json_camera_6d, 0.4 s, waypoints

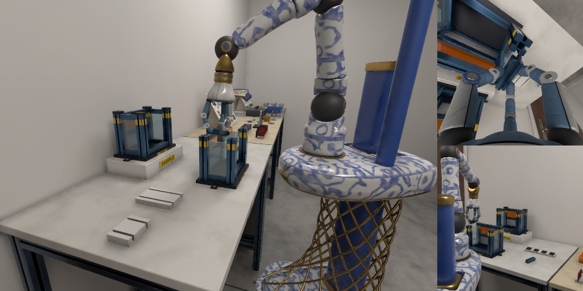R -3 -55 741, -11 97 21, -32 17 -93, 26, tips 0 -19 147, 19 11 146, -19 11 146. Base. Camera 355, 1 -96 -28
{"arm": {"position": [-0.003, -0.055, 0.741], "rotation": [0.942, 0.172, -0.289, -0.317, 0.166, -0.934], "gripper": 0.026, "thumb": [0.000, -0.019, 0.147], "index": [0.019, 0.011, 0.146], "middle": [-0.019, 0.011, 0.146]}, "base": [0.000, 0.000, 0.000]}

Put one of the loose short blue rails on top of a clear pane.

{"arm": {"position": [-0.002, -0.050, 0.745], "rotation": [0.940, 0.195, -0.281, -0.315, 0.176, -0.932], "gripper": 0.013, "thumb": [0.000, -0.005, 0.140], "index": [0.014, 0.001, 0.143], "middle": [-0.015, 0.002, 0.143]}, "base": [0.000, 0.000, 0.000]}
